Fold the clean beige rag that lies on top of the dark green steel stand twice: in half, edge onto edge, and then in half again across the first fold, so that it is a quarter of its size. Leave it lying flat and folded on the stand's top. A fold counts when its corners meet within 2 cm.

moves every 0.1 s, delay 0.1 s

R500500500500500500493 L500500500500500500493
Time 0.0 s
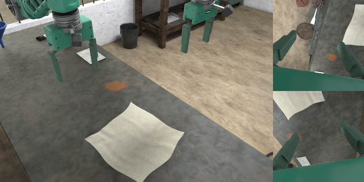C540 R456596387500600500424500435104e400569455 L548596425500600500424500435104e502554505

R501505498500495500500 L495505498500504500500
R502513495500487500487 L486513495500510500487
R502519494500481500500 L479520494500515500500
R502520493500480500486 L478520493500516500484
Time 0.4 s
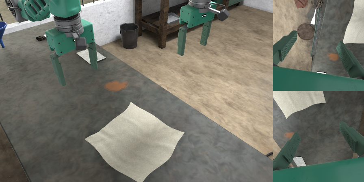C540 R457600386500600500432500427095e401570454 L544600424500600500418500443097e501555506

R502520493500480500500 L478520493500516500500
R503520492500480500493 L479520493500516500493
R502520493500480500500 L478521493500516500500
R502521493500480500491 L478520493500516500491
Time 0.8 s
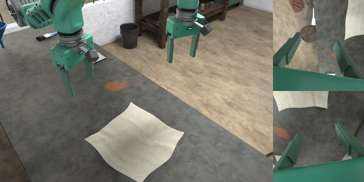C540 R457608383500600501456500410078e401574453 L535608421500600500407500463078e497559506

R503520493499480499500 L478520493500516500500
R503520493499480499491 L479520493500516500492
R503520493500480500500 L478520493500516501500
R502520493500480500492 L478520493500515501492e493504501
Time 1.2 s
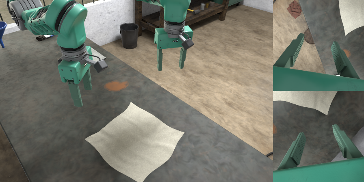C540 R458617380500600500484500401065e402577452 L526617418500600501401500486065e494562506

R503519493500480500500 L479520493499515500500e493503500
R502520493500480500492 L478520493499516500491
R503520493499480500500 L478520493500516500500
R502520493499480500491e501502498 L479519492500516500491
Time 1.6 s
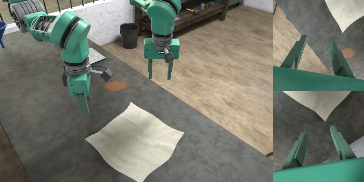C540 R460626377499600500517500401052e403579450 L516626415500600500401500512052e491565506

R503520493500480499500e501501497 L479520493500516500500
R502521493500480499491e502500496 L478520493500516500492
R502520493500480500500 L478520494500515500500
R502519493499481500492 L479519493499515500492
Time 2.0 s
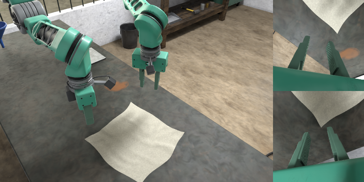C540 R461634374500600500541500409039e404579449 L508634412500600501405500531039e489566505

R503520493500481500500 L479520493499516500500
R502520493500480500492 L478520493500516500491
R502519492500480500500 L478520493500516500500
R503520492499480499500 L478520492500516501500
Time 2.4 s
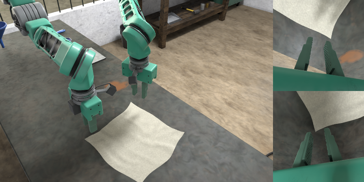C540 R462643371499600501568501427026e406580446 L498643409501600500416500555026e486569502

R502516495499485499500 L484515495500512501500
R501507498500493500500 L493507498
R500501499500498500500 L499501500499501500500
R501499500
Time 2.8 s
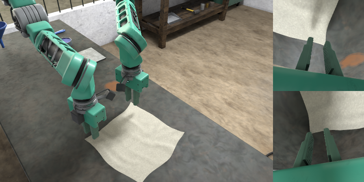C540 R462647370500600500578501437026e406581446 L494647408500600501423499563026e485569500

hold
R501504502 L500505502
R501512505 L502512504
R501519506 L502519506
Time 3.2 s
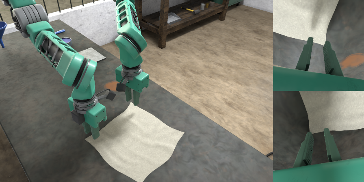C540 R463648370500600500578500437026e406581446 L494648408500600500423500563026e485570501

R500521504 L501521504
R500518501 L500519500
R500515499 L500514498
R500509499 L500509500
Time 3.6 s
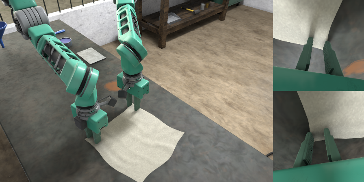C540 R463656371500600500578500437026e406583446 L494656409500600500423500563025e485572501

R499507502
L499508504
hold
R498507503501500500495 L499508504501500500496
R498506503 L499506504
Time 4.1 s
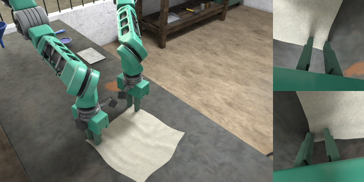C540 R463656371500600500578500437026e406583446 L495656408500600499422500563025e485572501

R498503503500500500490 L500504504501500500490
R499503502 L500503503
R499503502500500501490 L500503503500500500490
R500502500500500500491 L501502501500500500493
